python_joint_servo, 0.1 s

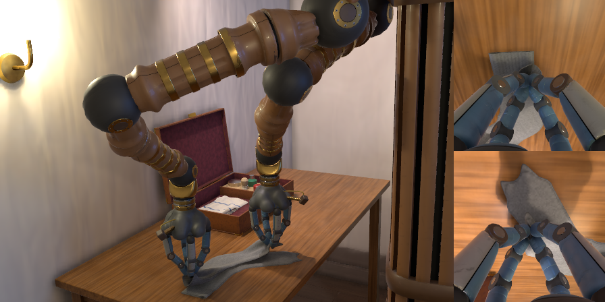R joints -78 77 144 124 138 58 74, 352 -127 840, 0 0 -100, 78 62 0, 4, tips 0 -11 180, 14 1 180, 0 13 180, -15 1 180. L joints 35 75 -130 107 -120 59 125, 508 126 842, 0 0 -100, 78 62 0, 2, tips 0 10 180, 10 -1 180, -1 -12 180, -10 -2 179. Torso joints 522. Base. Camera -106 1206 1484, 39 -89 -25, -92 -39 -5
right.servo_j([-1.355, 1.342, 2.516, 2.171, 2.412, 1.016, 1.286])
right.gripper.move(0.004)
right.move_thumb(0.000, -0.011, 0.180)
right.move_index(0.014, 0.001, 0.180)
right.move_middle(0.000, 0.013, 0.180)
right.move_ring(-0.015, 0.001, 0.180)
left.servo_j([0.613, 1.315, -2.277, 1.871, -2.101, 1.024, 2.178])
left.gripper.move(0.002)
left.move_thumb(0.000, 0.010, 0.180)
left.move_index(0.010, -0.001, 0.180)
left.move_middle(-0.001, -0.012, 0.180)
left.move_ring(-0.010, -0.002, 0.179)
torso.move(0.522)
base.move(0.000, 0.000, 0.000)

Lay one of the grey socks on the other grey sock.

right.servo_j([-1.426, 1.301, 2.553, 2.152, 2.466, 1.018, 1.330])
right.gripper.move(0.000)
right.move_thumb(0.000, 0.012, 0.164)
right.move_index(-0.019, 0.000, 0.158)
right.move_middle(0.000, -0.018, 0.157)
right.move_ring(0.016, 0.000, 0.158)
left.servo_j([0.641, 1.290, -2.322, 1.875, -2.152, 1.004, 2.190])
left.gripper.move(0.000)
left.move_thumb(0.000, -0.013, 0.165)
left.move_index(-0.023, 0.000, 0.157)
left.move_middle(0.000, 0.020, 0.158)
left.move_ring(0.019, 0.000, 0.158)
